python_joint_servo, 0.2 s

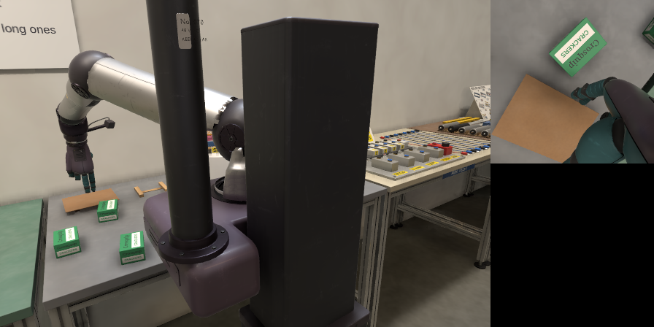R joints -35 73 -40 43 -142 -61 12, 750 228 949, 76 -3 -65, -65 4 -76, 96, tips 15 -12 123, 24 105 124, 6 106 125, -10 40 66, -21 39 60. Torso joints 756. Base. Camera -391 272 1275, 82 -49 -29, -52 -86 -3
arm.servo_j([-0.617, 1.275, -0.693, 0.754, -2.475, -1.057, 0.203])
arm.gripper.move(0.096)
arm.move_thumb(0.015, -0.012, 0.123)
arm.move_index(0.024, 0.105, 0.124)
arm.move_middle(0.006, 0.106, 0.125)
arm.move_ring(-0.010, 0.040, 0.066)
arm.move_little(-0.021, 0.039, 0.060)
torso.move(0.756)
base.move(0.000, 0.000, 0.000)

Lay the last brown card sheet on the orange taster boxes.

arm.servo_j([-0.580, 1.327, -0.692, 0.670, -2.461, -1.100, 0.111])
arm.move_index(0.024, 0.106, 0.125)
arm.move_ring(-0.010, 0.040, 0.065)
